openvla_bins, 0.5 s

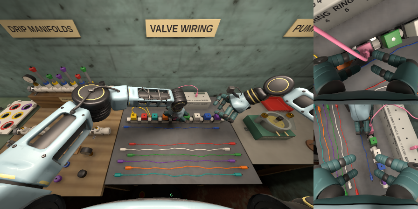R 282 33 506, -57 42 71, 26 -73 64, 35, tips 19 -26 110, 19 26 110, -19 25 110, -19 -26 110. L 114 74 636, 12 45 88, 91 32 -28, 21, tips 19 19 109, 19 -19 109, -19 -19 109, -19 19 109. Base. Head 0 49. Camera 592, 0 -66 -75

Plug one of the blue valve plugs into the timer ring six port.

128 128 128 128 128 128 81 128 128 128 128 128 128 128 128 128 128 128 128 118 113 79 128 128 128 49 128 128 128 128 128 128 128 128 128 128 128 128 128 128 128 128 128
